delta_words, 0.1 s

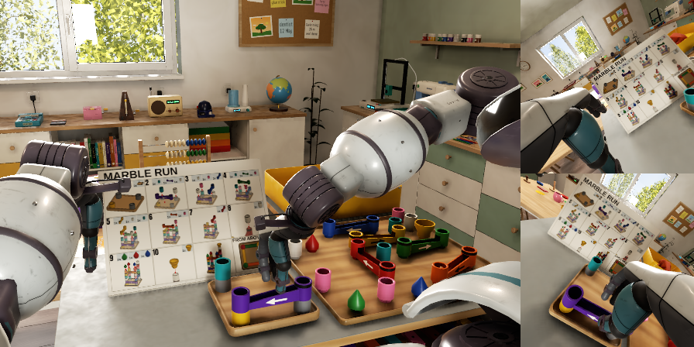R 35 501 886, 0 100 1, -33 -1 95, 31, tips 21 32 153, 34 84 155, 9 85 154. L -328 399 853, -5 98 20, 24 21 -95, 119, tips 22 14 152, 30 -130 154, 6 -130 154. Camera 604, 0 29 96, 100 -1 0

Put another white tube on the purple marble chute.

R right 24 up 27 away 22 ccw 1 open 12t500494500i500506500m500505500 L right 0
